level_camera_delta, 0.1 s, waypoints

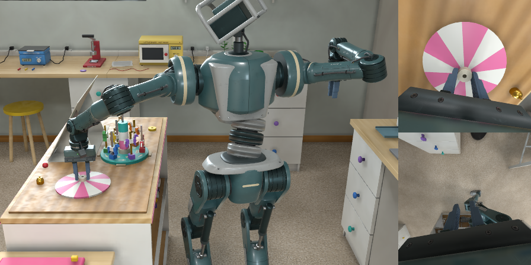R 570 607 1928, 0 100 0, 25 0 -97, 24. L -441 838 1609, 0 100 0, -99 0 -14, 31. Base. Camera 887, 0 38 93, 100 0 0

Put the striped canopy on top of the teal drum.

R500500500500499499500 L504454504500501500490 B500500500
